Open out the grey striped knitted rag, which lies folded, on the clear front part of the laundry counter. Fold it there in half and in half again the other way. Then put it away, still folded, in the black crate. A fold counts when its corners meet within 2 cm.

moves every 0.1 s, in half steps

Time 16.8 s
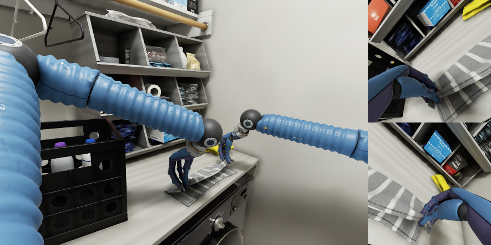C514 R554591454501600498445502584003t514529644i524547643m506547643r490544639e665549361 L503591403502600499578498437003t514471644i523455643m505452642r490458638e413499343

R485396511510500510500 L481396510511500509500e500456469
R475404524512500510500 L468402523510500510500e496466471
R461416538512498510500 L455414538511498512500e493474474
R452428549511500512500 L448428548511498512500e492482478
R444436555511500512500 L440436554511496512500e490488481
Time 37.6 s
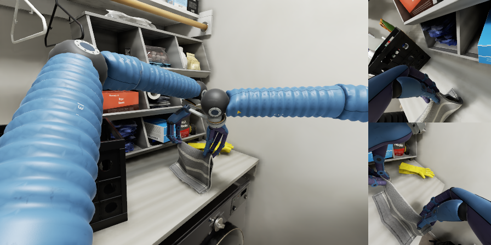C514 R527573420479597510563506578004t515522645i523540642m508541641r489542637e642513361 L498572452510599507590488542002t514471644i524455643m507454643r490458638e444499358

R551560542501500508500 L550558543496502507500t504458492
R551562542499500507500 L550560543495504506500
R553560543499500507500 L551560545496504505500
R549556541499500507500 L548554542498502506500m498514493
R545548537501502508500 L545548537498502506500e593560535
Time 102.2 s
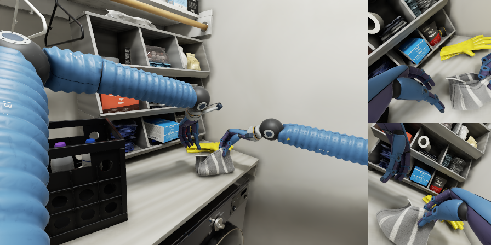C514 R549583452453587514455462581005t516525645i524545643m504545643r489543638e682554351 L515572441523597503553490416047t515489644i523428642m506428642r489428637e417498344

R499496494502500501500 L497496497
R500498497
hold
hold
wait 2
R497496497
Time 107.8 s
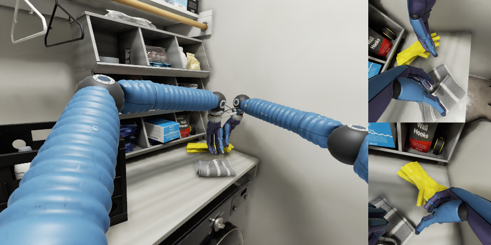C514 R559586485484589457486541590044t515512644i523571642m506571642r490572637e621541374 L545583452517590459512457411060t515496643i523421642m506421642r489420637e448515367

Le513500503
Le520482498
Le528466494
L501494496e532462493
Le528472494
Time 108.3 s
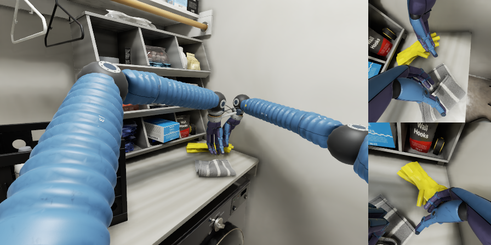C514 R559586485484589457486541590044t515512645i523571642m506571642r490572637e622541374 L545583452517589459512456411060t515496643i523421642m506421642r489420637e451507365

hold
hold
hold
hold
R501496496
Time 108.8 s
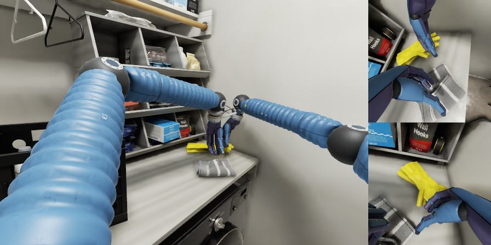C514 R559586485484589457486541590044t515512644i523571642m506571642r490572637e621541374 L545583452517590459512457411060t515496643i523421642m506421642r489420637e452505364

L500496497
L505510504
L510530513
L512542517
L509542515e525536520
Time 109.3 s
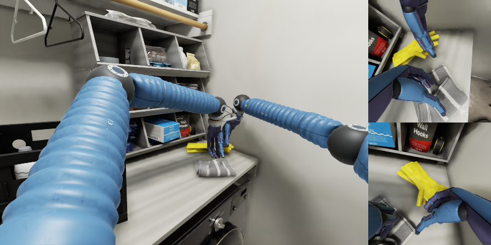C514 R559586486484589457486541590044t515512644i523571642m506571642r490572637e621541374 L547590455517589459512456411060t515496643i523421642m506421642r489420637e455509366

L507540504e520530516
L504534493e508526512
L500520482e499518507
L499506473e496506502
L501498470e496500499
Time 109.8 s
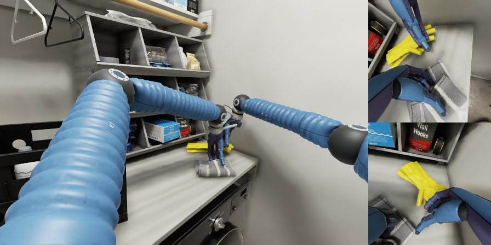C514 R559586485484589457486541590044t515512644i523571642m506571642r490572637e622541373 L547597452517590459512457411060t515496643i523421642m506421642r489420637e454511367

L503496471e496500499
L502494473e496500499
L501494470e494500498
L501492470e493500496
L500488472e494500498
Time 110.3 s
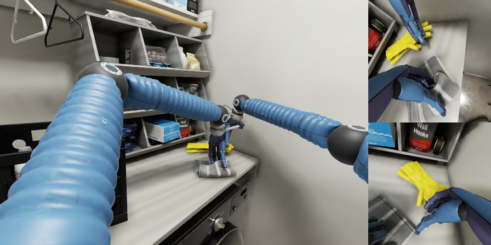C514 R559586485484589457486541590044t515512645i523571642m506571642r490572637e621541374 L548596445517590459512457411060t515496643i523421642m506421642r489420637e451508365

L500482474e497496497
L499480476e497496497
L500486482
hold
hold
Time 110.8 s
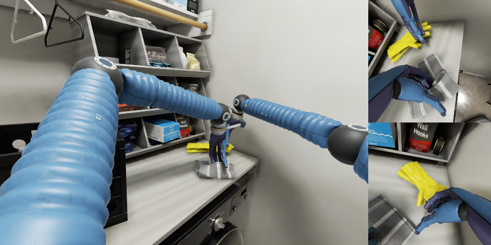C514 R559586485484589457486541590044t515512644i523571642m506571642r490572637e621541374 L547594442517590459512457411060t515496643i523421642m506421642r489420637e449505363

L501496498
hold
Lt500499500m500501500r500501500
L498500499t500496500i500504500m500504500r500504500
L499504502t500495500i500505500m500505500r500505500
L497510503t500495500i500505500m500505500r500505500
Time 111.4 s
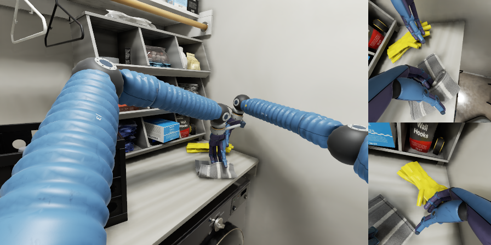C514 R559586485484589457486541590044t515512644i523571642m506571642r490572637e621541374 L547594442517590459512457411054t515492644i523423642m506423642r489423637e449505363

L499512504t499495500i500505500m500505500r500505500
L498510506t499495500i500505500m500505500r500505500
L501506506t500495500i500505500m500505500r500505500
L499504504t500495500i500505500m500505500r500505500
L500502503t500495500i500505500m500505500r500505500e511514509
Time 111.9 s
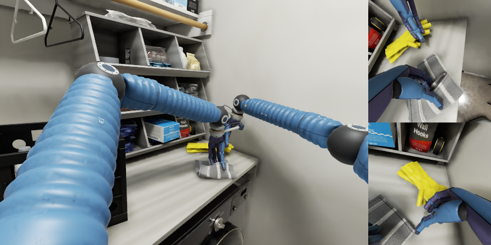C514 R559586485484589457486541590044t515512645i523571642m506571642r490572637e621541374 L547597444517589459512457411035t515482644i523432642m506432642r489432637e449508364

L500500503t500495500i500505500m500505500r500505500e512510507
L502498501t500495500i500505500m500505500r500505500e512510507
L500498500t500495500i500505500m500505500r500505500e509512508
Lt500495500i500505500m500505500r500505500e506514508
Lt500495500i500505500m500505500r500505500
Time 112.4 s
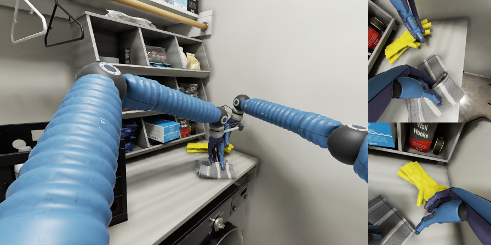C514 R559586485484589457486541590044t515512645i523571642m506571642r490572637e621541374 L547598445517590459512457411020t515475644i523440642m506439642r489440637e450508365

L499496494t500496500i500505500m500505500r500505500
L501494493t500496500i500505500m500505500r500505500
L502492491t500496500i500505500m500506500r500505500
L502492491i500505500m500506500r500505500
L500492490i500506500m500506500r500505500
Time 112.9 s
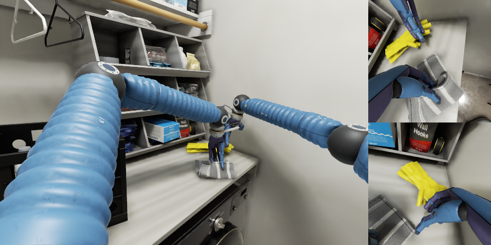C514 R559586485484589457486541590044t515512644i523571642m506571642r490572637e621541374 L547597444517590459512457411010t515471644i523447643m506446643r489448637e449507364

L500492490t500496499i500506499m500507499r500505500
L502492491t500501500i499507499m500507499r500505500
L502492494i499507499m500508499r500505500
L501492496t500496500i499503498m499503498r500504500
Lt501478499i497509495m499505496
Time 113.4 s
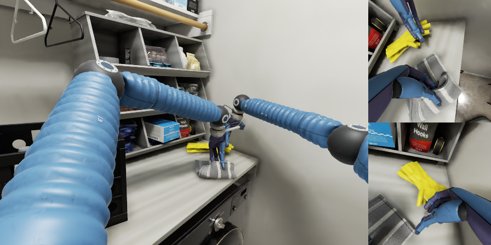C514 R559586485484589457486541590044t515512644i523571642m506571642r490572637e621541374 L547596443517590459512457411009t514476644i524453643m507452644r489456637e449507364

Lt503462495i496515491m499509494
L500496497t504456492i495521489m499512493
hold
Lt504457492
hold
Lm500512493
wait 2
L501496496
hold
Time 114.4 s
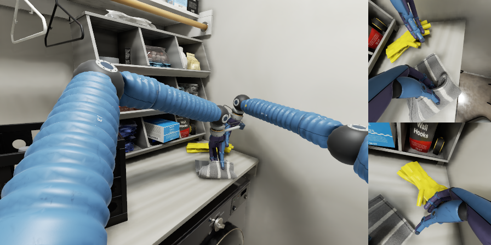C514 R559586485484589457486541590044t515512644i523571642m506571642r490572637e621541374 L547596442517590459512457411005t513471644i521451642m505451643r489455638e449506364

hold
L500482497504498501500
L500468500512496502500e509478492
L500454500517496504500e513462485
L501450498521494507500
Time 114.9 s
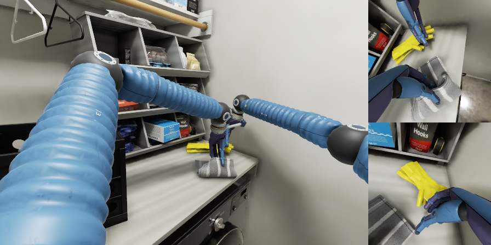C514 R559586486484589457486541590044t515512645i523571642m506571642r490572637e622541374 L547591443517593466515463408005t512471644i521451643m505451643r489455638e449500361

L503448500521494507500
L502454501518494507500
L500464500515494504500i497522488
L500474500510496503500
L498484499506498502500
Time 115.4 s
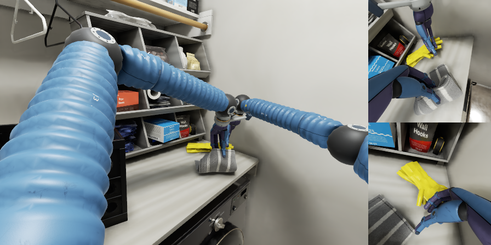C514 R559586485484589457486541590044t515512645i523571642m506571642r490572637e621541374 L547582445514597481521478405005t515470645i525451643m505451643r489454638e451491356

Li493521489m500513493r501507496
hold
Li492520489r501506497
Lt503457491
hold
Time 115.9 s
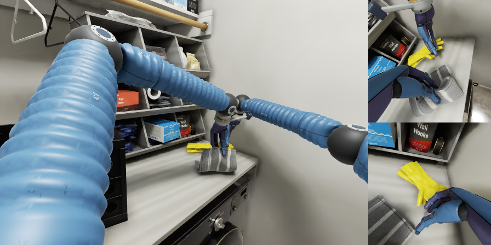C514 R559586485484589457486541590044t515512644i523571642m506571642r490572637e621541374 L547581445513597482521479405004t514470645i525451643m505451643r490458636e451490355

Li493521489
Lm500513493
hold
Li495523488
hold
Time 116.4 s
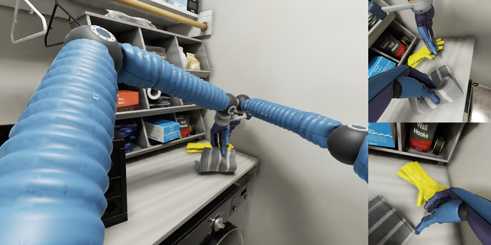C514 R559586485484589457486541590044t515512644i523571642m506571642r490572637e621541374 L547581445513597482521479404004t513470644i523451643m505452643r490459636e451490355

hold
Li493522488
hold
L501504496498502499500
L502522491491504498500e504526517
L500540487484504497500e504540524
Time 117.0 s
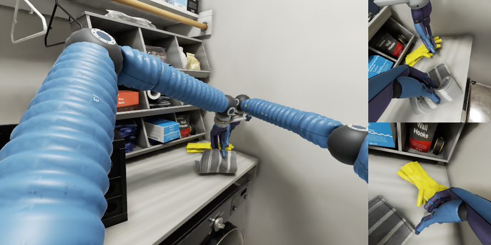C514 R559586485484589457486541590044t515512645i523571642m506571642r490572637e621541374 L547584444514596478519475405004t514470644i525451643m505452643r490459636e451492356

L501552486483504496500e500550528
L500550484483504496500e497552529
L501540486485504496500e500546526
L500526490490504497500e502536520
hold
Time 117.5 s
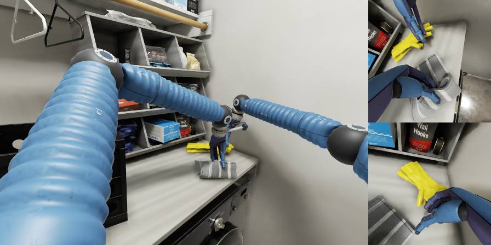C514 R559586486484589457486541590044t515512644i523571642m506571642r490572637e621541374 L547595440516592465515463408004t514470644i525451643m505452642r490459636e449501361

hold
hold
hold
L500498497
hold
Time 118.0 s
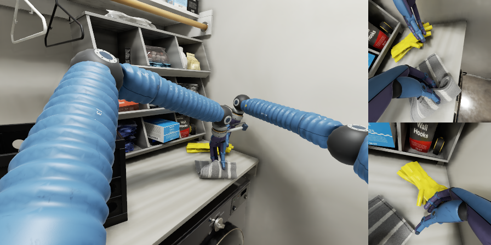C514 R559586485484589457486541590044t515512645i523571642m506571642r490572637e621541374 L547595440516592465515463408004t514470644i525451643m505452642r490459636e449501361

hold
L501494498
L500492500t503465494i495516491m500508495r500498500
L500492500t502488500i497501497m501496498r499486502
L499492502t501509500i500486499m501486499r500481501
L500492503t501516500i498483500m501485500r500477501
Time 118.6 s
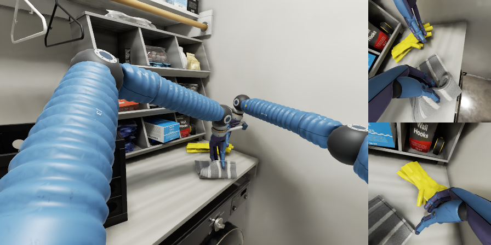C514 R559586485484589457486541590044t515512644i523571642m506571642r490572637e621541374 L547594441516592465515463408008t514468645i524445642m506445641r489447637e449501361

Lt501519499i498485499m500485500r500486500
L502494501t500509499i499493500m500493500r500492500
L502492501t500502500i500499500m500498500
L500492500t499499500i500499500r500501500
L500492500t500494501i500502500m500501500r500504500
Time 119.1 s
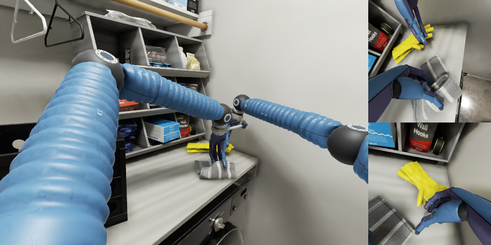C514 R559586485484589457486541590044t515512644i523571642m506571642r490572637e621541374 L547594442516592465515463408037t515484644i523432642m506432642r490433637e450501361

Lt500490501i499504499m500502499
hold
Lt500497500i500502500m500502500r500502500
Lm500502501r500503500
Lt500502500
